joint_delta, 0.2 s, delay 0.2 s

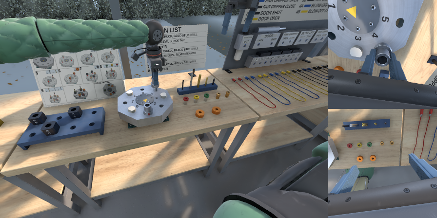R joints -3 116 18 105 -62 96 -159, 602 -584 340, 0 0 -100, 0 -100 0, 110. L joints 104 5 -95 91 103 -85 165, 691 -246 132, 2 -1 -100, 98 -18 2, 29. Torso joints 491. Base. Camera 138 -42 459, 69 -31 -66, -41 -91 0

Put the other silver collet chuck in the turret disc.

R499500500499500500499500 L498499497500494503501471 B500500500
